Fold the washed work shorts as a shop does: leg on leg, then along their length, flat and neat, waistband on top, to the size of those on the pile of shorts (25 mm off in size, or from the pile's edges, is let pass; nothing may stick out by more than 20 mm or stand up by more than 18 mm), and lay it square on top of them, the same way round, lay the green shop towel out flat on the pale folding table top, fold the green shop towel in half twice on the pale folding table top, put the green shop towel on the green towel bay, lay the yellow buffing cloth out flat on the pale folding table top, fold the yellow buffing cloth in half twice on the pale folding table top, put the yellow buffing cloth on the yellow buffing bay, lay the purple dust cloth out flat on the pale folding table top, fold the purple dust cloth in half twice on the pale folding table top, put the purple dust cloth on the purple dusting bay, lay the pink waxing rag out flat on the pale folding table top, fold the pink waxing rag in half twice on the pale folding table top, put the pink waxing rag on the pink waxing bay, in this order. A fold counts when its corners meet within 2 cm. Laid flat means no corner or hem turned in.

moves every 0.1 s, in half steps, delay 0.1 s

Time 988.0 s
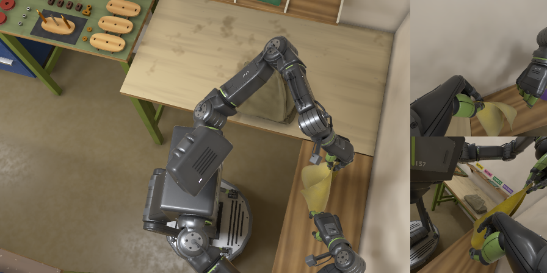C569 R568827293485598516489483598024t515519624i515574625m506543574r490541566l479539559e526813222 L580788332496598479402500519000t514458624i518448626m506455563r490457556l478458551e541762420

R501512474505528524500 L494496490
R499516476505528524500 L493498488
R499518476505528522500e475506479 L493498488
R497518478505528522500 L493500488
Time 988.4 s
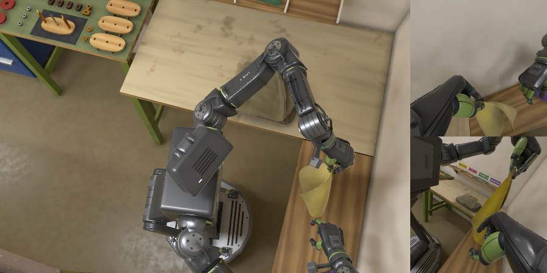C569 R568830288472593524513479597024t515519624i515574625m506543574r490541566l479539559e520816218 L580788330496598479402500519000t514458624i518448626m506455563r490457556l478458551e542761418

R497518482505528522500 L493500488
R499520484503528522500 L493500488
R499516486505526522500 L494498490
R498516490507526522500 L494498492
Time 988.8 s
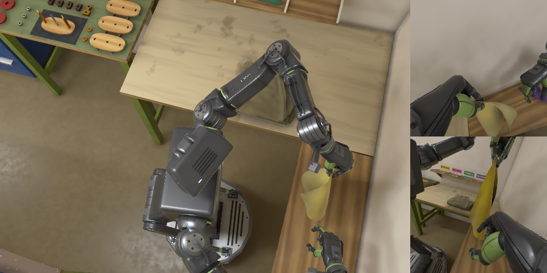C569 R568835283463586535539480590024t515519624i515574625m506543574r490541566l479539559e513818213 L579788326496598480402500519000t514458624i518448626m506455563r490457556l478458551e542760415

R498516492509528522500 L494496494
R496518492513528517500 L494496496
R494518494517526515500 L494496496
R494520492521526515500 L496498496
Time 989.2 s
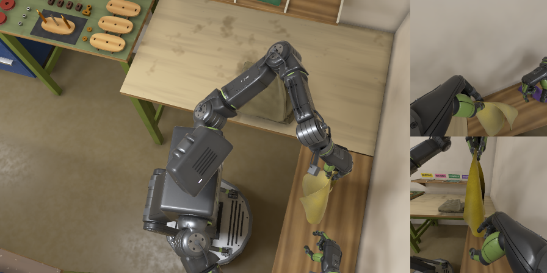C569 R568838282459578548557481580024t515519624i515574625m506543574r490541566l479539559e508820210 L578788325496598479402500519000t514458624i518448626m506455563r490457556l478458551e543759414

R496520492521526513500 L498498494
R496522492521526513500 L498500494
R496522494521526513500 L496498496
R496524496521526515500e461510488 L494498496
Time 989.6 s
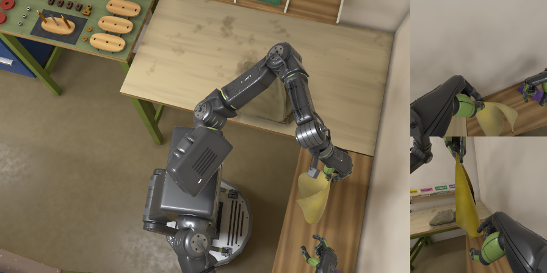C569 R567842280462564567573477564024t515519624i515574625m506543574r490541566l479539559e499824207 L578788323496598480402500519000t514458624i518448626m506455563r490457556l478458551e543759413

R494526498521526515500 L494498496
R492528498521526513500 L494500496
R494528496519526513500 L496498496
R496526496519526513500e464528500 L496498498
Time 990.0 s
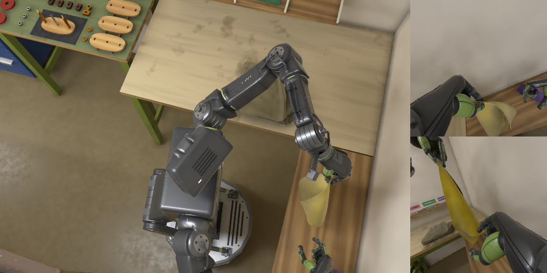C569 R567848279473547584588477542024t515519624i515574625m506543574r490541566l479539559e488827204 L577788322496598479402500519000t514458624i518448626m506455563r490457556l478458551e543759411

R496522498519524513500 L496498500
R494520500517520511500e470530503 L496498500
R496516502512516509500 L498498500e498494494
R496512504508512508500e482520505 L498500500
